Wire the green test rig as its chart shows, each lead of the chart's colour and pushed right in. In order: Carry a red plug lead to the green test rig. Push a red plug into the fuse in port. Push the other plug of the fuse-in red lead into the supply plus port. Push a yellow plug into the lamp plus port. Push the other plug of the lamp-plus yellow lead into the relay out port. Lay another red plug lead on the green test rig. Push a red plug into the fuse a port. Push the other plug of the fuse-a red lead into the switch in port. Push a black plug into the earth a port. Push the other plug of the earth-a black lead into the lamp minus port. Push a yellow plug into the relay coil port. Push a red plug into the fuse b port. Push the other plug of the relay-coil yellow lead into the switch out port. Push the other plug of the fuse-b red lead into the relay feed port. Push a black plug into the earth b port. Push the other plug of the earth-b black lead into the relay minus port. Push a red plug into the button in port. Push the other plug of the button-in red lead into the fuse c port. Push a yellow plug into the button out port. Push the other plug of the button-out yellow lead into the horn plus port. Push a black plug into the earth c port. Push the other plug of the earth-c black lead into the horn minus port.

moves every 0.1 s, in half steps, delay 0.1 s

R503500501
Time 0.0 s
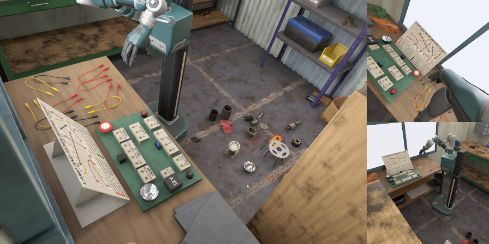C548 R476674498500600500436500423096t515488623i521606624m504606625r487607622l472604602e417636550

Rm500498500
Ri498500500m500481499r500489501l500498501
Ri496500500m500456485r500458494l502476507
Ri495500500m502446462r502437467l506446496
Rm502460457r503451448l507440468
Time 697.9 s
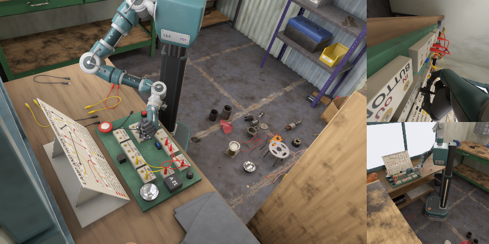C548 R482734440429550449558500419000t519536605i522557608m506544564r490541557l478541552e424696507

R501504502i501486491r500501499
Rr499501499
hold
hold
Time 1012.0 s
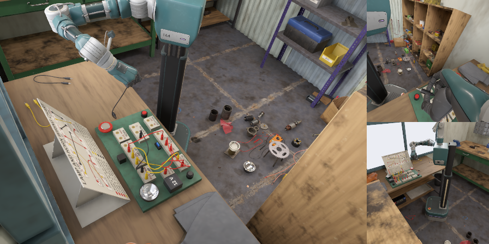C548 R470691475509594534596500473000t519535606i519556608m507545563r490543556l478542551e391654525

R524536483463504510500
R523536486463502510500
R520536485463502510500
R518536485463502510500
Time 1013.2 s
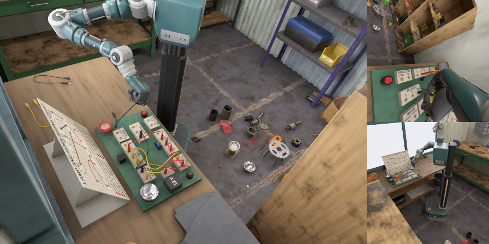C548 R479712463487591460595500469000t519535606i519556608m507545563r490543556l478542551e392663529

R507530485464502512500t500505498i501495497
R507528478464502512500
R505528471464502512500i501494497
R499526460464502512500i501495497
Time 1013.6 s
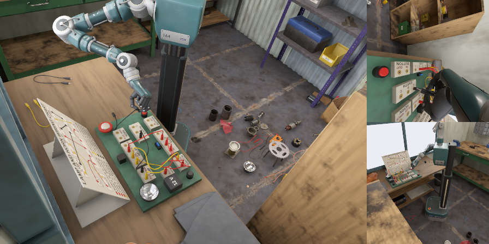C548 R479719457478575437595500467000t518535606i519556608m507545563r490543556l478542551e395674532

R495526455464502512500t500506497i501494497
R497530461465502508500t500505498i501495497
R499536473466504505500t500506497e522550526
R504540486470510498500t500507497i501493496
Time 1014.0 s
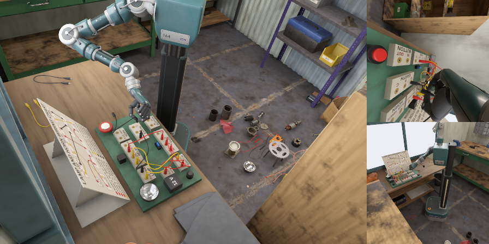C548 R478723449473558423594498466000t518535606i519556608m507545563r490543556l478542551e398681534

R506538494473512490500t501508496i502492495
R508532499481510487500t501509496i502491495
R504524501487506492500t501508496i502492495
R503512501492504496500t500507497i501493496
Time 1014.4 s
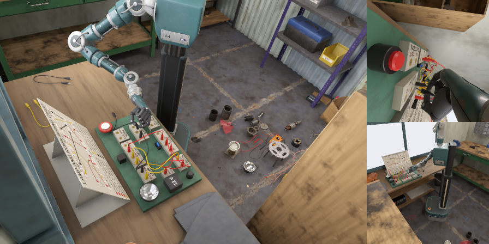C548 R479730447471547417591487460000t519536606i519556608m507545563r490543556l478542551e404693541

Rt500504498i500495497
hold
hold
hold
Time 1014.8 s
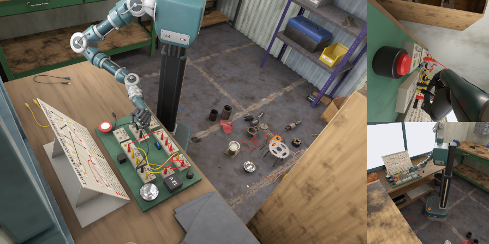C548 R479731447470546416590485460000t518535606i519556608m507545563r490543556l478542551e406695544

R501500497497498503500
R501502496492498507500
R500504494488498508500
R501504496488498508500
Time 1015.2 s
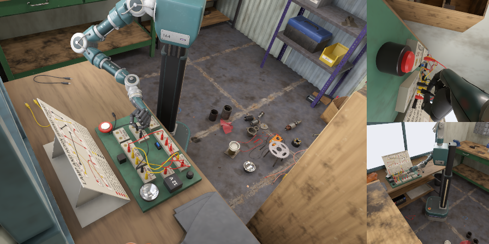C548 R479732446470542414591486461000t518535606i519556608m507545563r490543556l478542551e406696544

R501500497
hold
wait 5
R500500500
hold
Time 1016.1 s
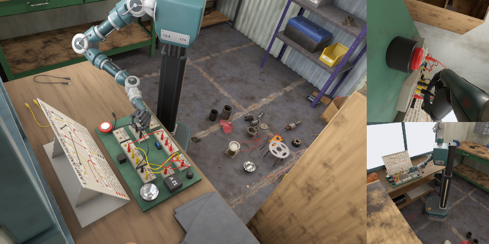C548 R479732446469538413592487462000t518535606i519556608m507545563r490543556l478542551e407697545

R500498500
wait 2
R503500501
R502502499
hold
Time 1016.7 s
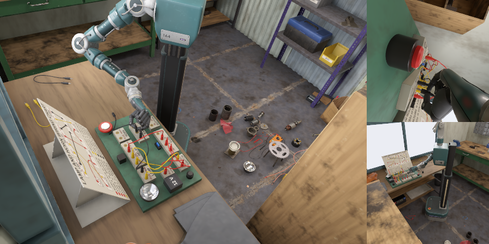C548 R478732445469538413592487462000t518535606i519556608m507545563r490543556l478542551e407697545

R501502497
hold
R502502499
hold
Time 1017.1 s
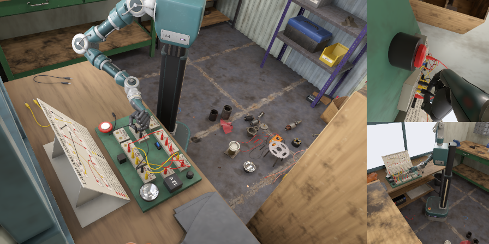C548 R478732445469538413592487462000t518535606i519556608m507545563r490543556l478542551e407697544

R503502501
R503502501
hold
R503502503
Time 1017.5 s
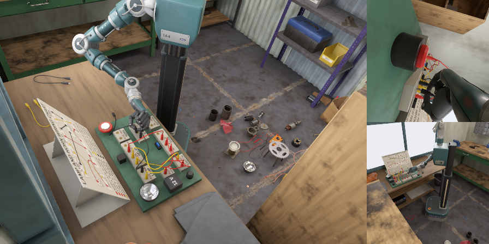C548 R478733445469538413592487462000t518535606i519556608m507545563r490543556l478542551e407697545

R503504503
hold
R503498501t500507497i501494497
hold
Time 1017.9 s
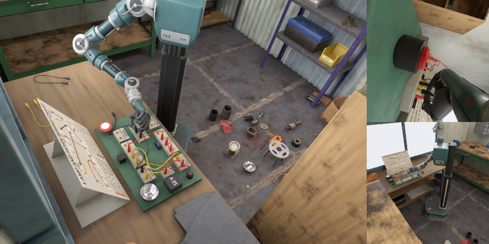C548 R478733445469537412592487462000t518535606i519556608m507545563r490543556l478542551e407698545

hold
hold
hold
hold
Rt501505497i501495497
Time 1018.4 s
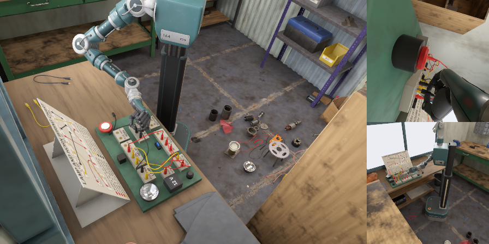C548 R478733445469538413592487462000t518535606i519556608m507545563r490543556l478542551e407697545

hold
hold
Rt500505498
hold
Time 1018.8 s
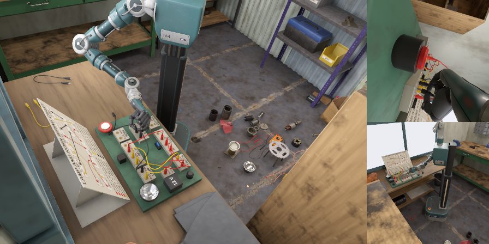C548 R478733445469538413592487462000t518535606i519556608m507545563r490543556l478542551e407697545

hold
R500498500
R499498498
hold
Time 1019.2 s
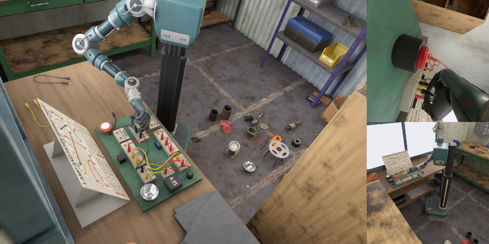C548 R478733445469538413592487462000t518535606i519556608m507545563r490543556l478542551e407697545

hold
hold
R503500501
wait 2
R503500501
R503502501
hold
R503504501
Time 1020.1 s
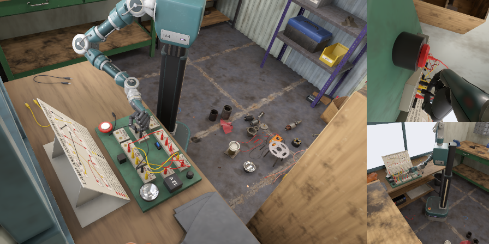C548 R478733444469538413592487462000t518535606i519556608m507545563r490543556l478542551e407697545

hold
R503498501t501506497
Rt502506497
hold
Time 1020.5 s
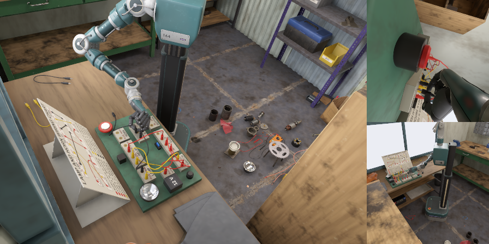C548 R478733445469538413592487462000t517535606i519556608m507545563r490543556l478542551e407697545

hold
hold
hold
Rt501505498i501496498
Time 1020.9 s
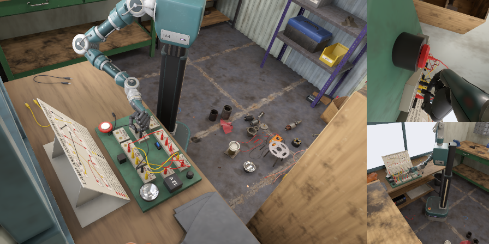C548 R478733444469538413592487462000t518535606i519556608m507545563r490543556l478542551e407697545

hold
hold
Rt500505497
hold
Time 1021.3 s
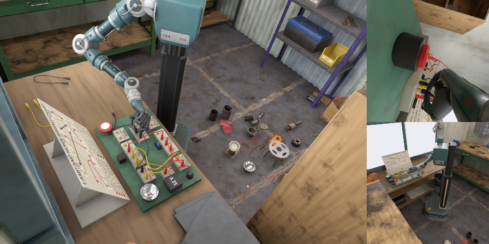C548 R478733445469538413592487462000t518535606i519556608m507545563r490543556l478542551e407697545

hold
hold
hold
R501498504
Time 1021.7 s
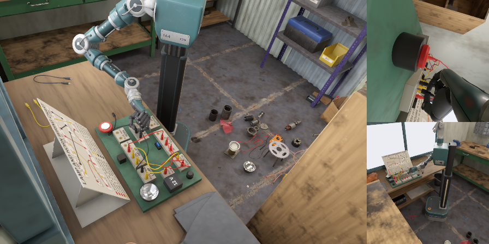C548 R478733445469538413592487462000t518535606i519556608m507545563r490543556l478542551e407697545

R502498506
R503498508
hold
R502498506
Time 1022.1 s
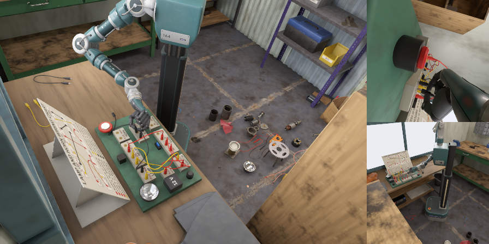C548 R478733445469538413592487462000t518535606i519556608m507545563r490543556l478542551e407697545

hold
hold
R502500499
hold
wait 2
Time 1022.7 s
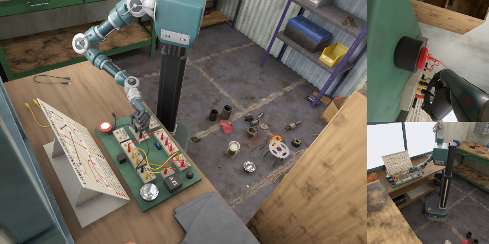C548 R478733446469538413592487462000t518535606i519556608m507545563r490543556l478542551e407697545

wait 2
R503502501
hold
R501502502
R501502502
R501504502
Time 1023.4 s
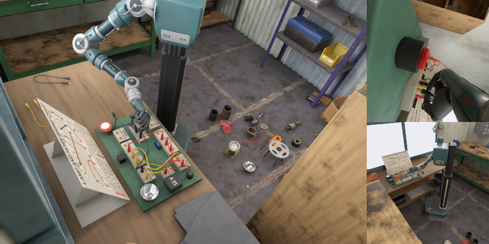C548 R478733446469538413592487462000t518535606i519556608m507545563r490543556l478542551e407697546

R503498501t501506497i500495497
R503498501i501495497
hold
hold
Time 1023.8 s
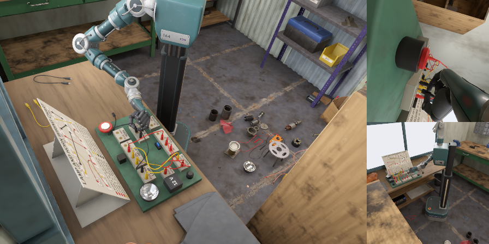C548 R478733446469538413592487462000t518535606i519556608m507545563r490543556l478542551e407697546

hold
hold
Rt501505498i500496498
hold
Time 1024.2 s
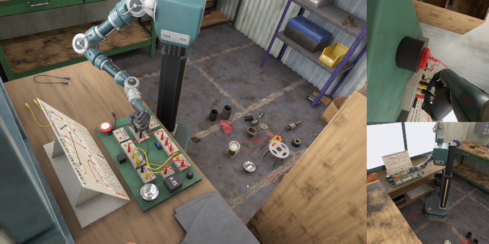C548 R478733446469538413592487462000t518535606i519556608m507545563r490543556l478542551e407697546

hold
hold
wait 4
R501498504
R502496506
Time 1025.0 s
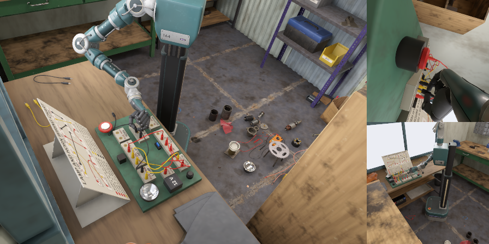C548 R478733446469538413592487462000t518535606i519556608m507545563r490543556l478542551e407697546

hold
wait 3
R503500501
R503502501
hold
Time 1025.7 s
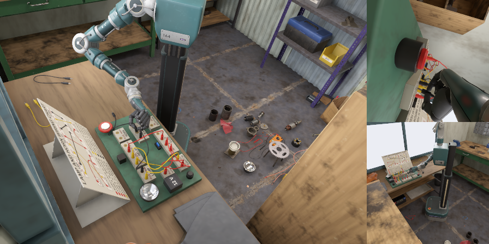C548 R478733446469538413592487462000t518535606i519556608m507545563r490543556l478542551e407697546

hold
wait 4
R502500499
hold
hold
